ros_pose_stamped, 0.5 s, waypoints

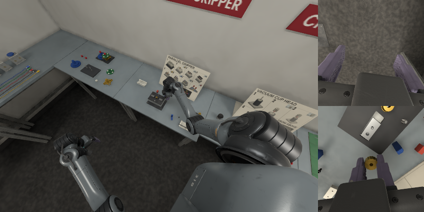R 464 -483 970, 0 0 -100, 85 -53 0, 24. L 587 173 1056, 0 0 -100, 0 -100 0, 94. Base. Camera 200 -49 1791, 29 -35 -89, -77 -64 0
right_pose: {position: {x: 0.4642, y: -0.4830, z: 0.9698}, orientation: {x: 0.874, y: 0.485, z: -0.001, w: 0.001}}
right_gripper: {position: 0.0235}
left_pose: {position: {x: 0.5867, y: 0.1733, z: 1.0562}, orientation: {x: -1.000, y: 0.000, z: 0.000, w: 0.000}}
left_gripper: {position: 0.0940}
base: {forward: 0.0000, left: 0.0000, turn_left: 0.000}

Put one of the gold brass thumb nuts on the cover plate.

right_pose: {position: {x: 0.5427, y: -0.4673, z: 0.9819}, orientation: {x: 0.584, y: 0.812, z: 0.000, w: 0.001}}
right_gripper: {position: 0.0000}
left_pose: {position: {x: 0.5870, y: 0.1734, z: 1.0566}, orientation: {x: -1.000, y: 0.000, z: 0.000, w: 0.000}}
base: {forward: 0.0000, left: -0.0002, turn_left: 0.000}
